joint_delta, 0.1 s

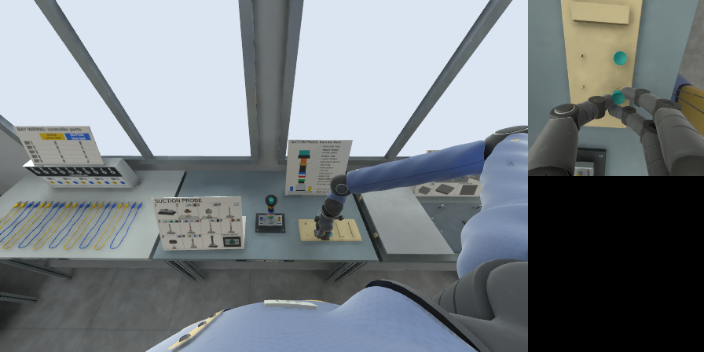R joints 79 59 -124 120 -52 -26 -28, 484 -366 55, 0 0 -100, -99 15 0, 0, tips 0 -14 175, 15 18 179, -15 -2 172. Torso joints 934. Base. Head -9 48. Camera 134 -22 948, 66 -10 -75, -16 -99 0

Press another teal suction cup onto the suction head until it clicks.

R524483518514456521609500t500520490i500474488m500493496 B500500500
